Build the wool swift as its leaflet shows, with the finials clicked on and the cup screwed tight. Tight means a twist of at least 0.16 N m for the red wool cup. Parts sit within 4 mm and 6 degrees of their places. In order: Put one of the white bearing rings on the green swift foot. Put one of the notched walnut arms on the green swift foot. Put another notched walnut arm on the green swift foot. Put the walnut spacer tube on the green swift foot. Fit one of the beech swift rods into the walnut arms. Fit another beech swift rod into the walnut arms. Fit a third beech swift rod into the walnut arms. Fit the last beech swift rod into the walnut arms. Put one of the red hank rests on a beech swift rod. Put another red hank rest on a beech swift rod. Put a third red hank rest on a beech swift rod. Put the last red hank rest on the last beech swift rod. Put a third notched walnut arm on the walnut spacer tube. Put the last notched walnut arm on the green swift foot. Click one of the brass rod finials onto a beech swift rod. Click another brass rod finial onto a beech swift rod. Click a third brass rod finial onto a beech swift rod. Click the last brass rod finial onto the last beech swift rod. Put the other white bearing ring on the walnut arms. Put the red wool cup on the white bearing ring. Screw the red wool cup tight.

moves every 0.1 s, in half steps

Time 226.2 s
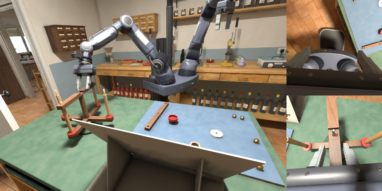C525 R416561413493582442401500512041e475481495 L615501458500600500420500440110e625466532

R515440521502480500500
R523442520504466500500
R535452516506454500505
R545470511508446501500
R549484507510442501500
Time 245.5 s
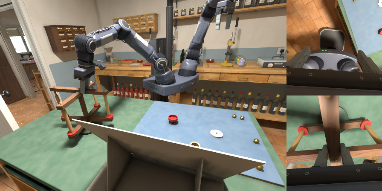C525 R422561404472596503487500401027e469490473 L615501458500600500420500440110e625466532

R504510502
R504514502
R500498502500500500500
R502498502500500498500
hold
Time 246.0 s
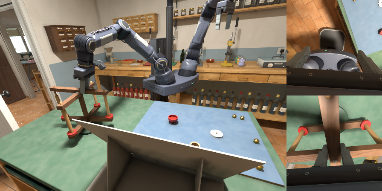C525 R422561404472596503487500401027e469490473 L615501458500600500420501440110e625466532

hold
hold
hold
R504500506504498500500
R505500508506496502500
R504502506506498504500
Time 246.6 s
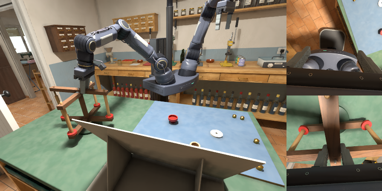C525 R422561404472596505489502401027e469490473 L615501458500600500420500440110e625466532

R504502504506500504500
R504502502
R502502500
R500504498
R498504498498498498500
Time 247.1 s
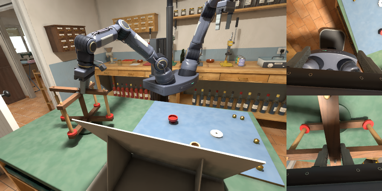C525 R422561404470595507489504401027e469491471 L615501458500600500420500440110e625466532

R500504498494498496500
R500504500492500495500
R500504500492502495500
R502504500496504496500
hold
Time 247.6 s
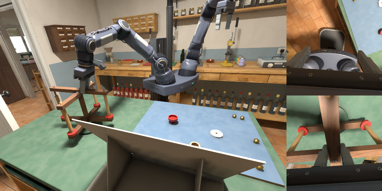C525 R422561404473596503487500401027e469491473 L615501458500600500420500440110e625466532

hold
hold
R502502498496502502500
R504500496494504504500
R504500496494502504500
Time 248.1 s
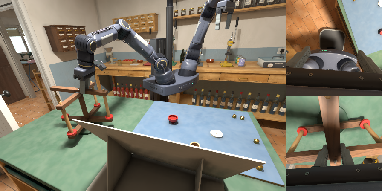C525 R422561404471596502485498401027e469490473 L615501458500600500420500440110e625466532

R504502498494500502500
R502502500
R500502502
R500504504
R500504504
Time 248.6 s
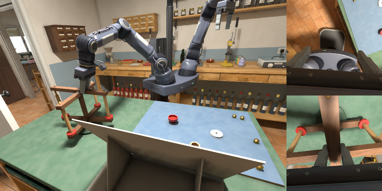C525 R422561404470595500485495401027e470489474 L615501458500600500420500439110e625466532

R500502504504500498500
R500502504508500493500
R502502504506498494500
R502504504502496496500
R502504502502496498500
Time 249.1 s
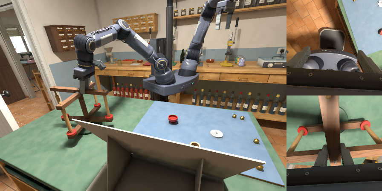C525 R422561404473596503486499401027e469490473 L615501458500600500420500440110e625466532

hold
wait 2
R502506502
R500510502
R500514502
R500518502
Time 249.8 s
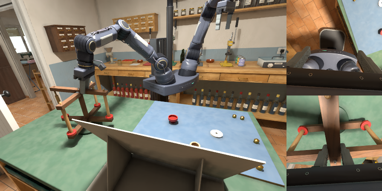C525 R422561404472596503487500401027e468491472 L615501458500600500420500440110e625466532

R500498502500500498500
hold
hold
hold
hold
hold
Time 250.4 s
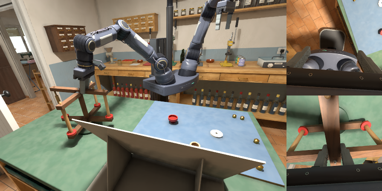C525 R422561404473596504487500401027e468491473 L615501458500600500420500440110e625466532

R502500502498496500500
R504502502498494500500
R504502504500498500500
R504502504
R502502504500504500500
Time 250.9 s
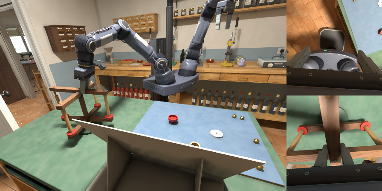C525 R422561404473596502489499401027e469490473 L615501458500600500420500440110e625466532

R498502504500508498500
R498502502
R496502500
R498502500500496500500
R500502500500492500500
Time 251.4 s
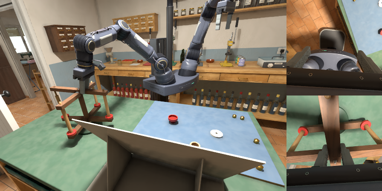C525 R422561404473596503486500401027e468491473 L615501458500600500420500439110e625466532

R502502500500496500500
R500502502
hold
hold
hold
R502502500496502502500
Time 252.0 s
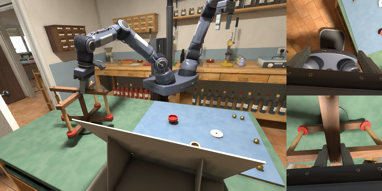C525 R422561404473596503488500401027e468491473 L615501458500600500420500440110e625466532

R502500498494500504500
R502500498494500504500
R502502500494500504500
R500502502
R500504504
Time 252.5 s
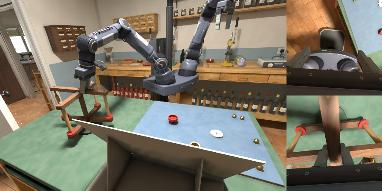C525 R422561404470595500487495401027e470489475 L615501458500600500420500440110e625466532

R498504506
hold
R498504506506500498500
R498504506510500493500
R500504504
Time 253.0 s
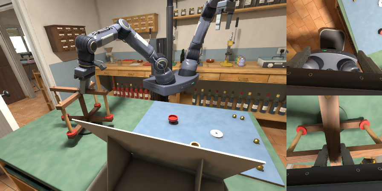C525 R422561404472596502487498401027e469490473 L615501458500600500420500439110e625466532

R502504504
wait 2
R500506504
R500508504
R500512504
R500514504
R500498502
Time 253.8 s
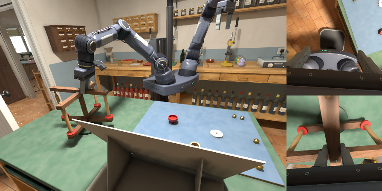C525 R422561404472596503487499401027e469491473 L615501458500600500420500440110e625466532

hold
hold
hold
hold
hold
R502500506504498502500
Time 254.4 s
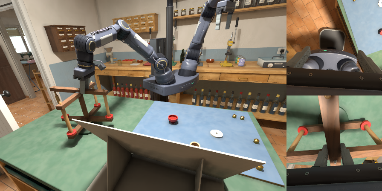C525 R422561404473596503487500401027e468491473 L615501458500600500420500440110e625466532

R505500508506496504500
R505502508506496504500
R504502506506498502500
R502502504
R500502500
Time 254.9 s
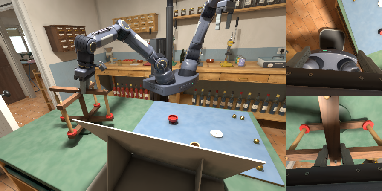C525 R422561404471595507489504401027e469491472 L615501458500600500420500440110e625466532

hold
R498504498
R498504500494500498500
R500504500490500495500
R500504502492502495500
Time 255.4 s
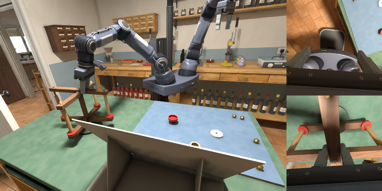C525 R422561404473596503489500401027e468491473 L615501458500600500420500439110e625466532

R502504502496504496500
R502500502500504500500
hold
hold
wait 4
R502496504
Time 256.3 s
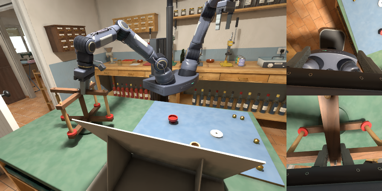C525 R422562404474596503487500401027e468491473 L615501458500600500420500440110e625466532

hold
hold
hold
R500500502
R500504504
R500506504
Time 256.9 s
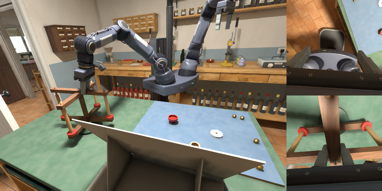C525 R422562404473596503487500401027e468491473 L615501458500600500420500440110e625466532

R502508504
R500498502
hold
hold
hold
R500498504
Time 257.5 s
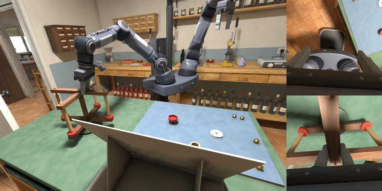C525 R422562404474596503487500401027e468491473 L615501458500600500420500440110e625466532

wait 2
R500500504
R502504504
R502506504
R500498502
hold
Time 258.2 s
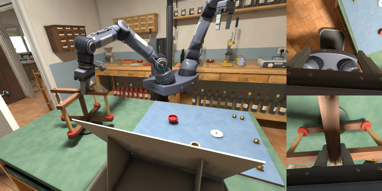C525 R422562404473596503487500401027e468491473 L615501458500600500420500440110e625466532

hold
hold
hold
hold
R502498502496502504500
R504500500494504506500
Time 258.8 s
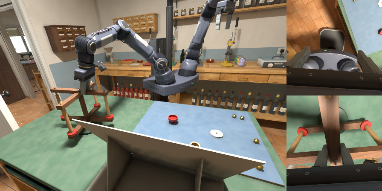C525 R422562404472596502486498401027e468491473 L615501458500600500420500440110e625466532

R504500500494504506500
R504502500
R502502502498500502500
R500504504
R500504506498500500500
